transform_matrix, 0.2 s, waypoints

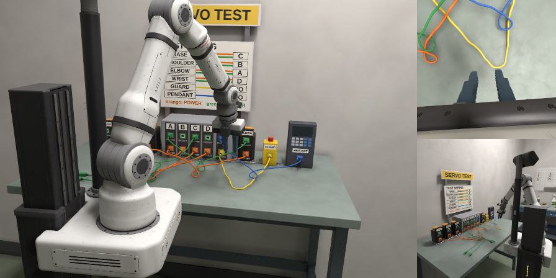R 304 463 162, 9 27 -96, 95 -32 0, 28. Base. Camera 355 -820 557, -10 96 -27, 99 11 2
matrix: 0.306 0.947 0.093 0.304 0.908 -0.320 0.271 0.463 0.286 0.002 -0.958 0.162; gripper: 0.028
base: 0.000 0.000 0.000

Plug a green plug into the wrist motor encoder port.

matrix: 0.306 0.948 0.092 0.304 0.908 -0.320 0.271 0.463 0.286 0.001 -0.958 0.161
base: -0.016 -0.001 -0.031
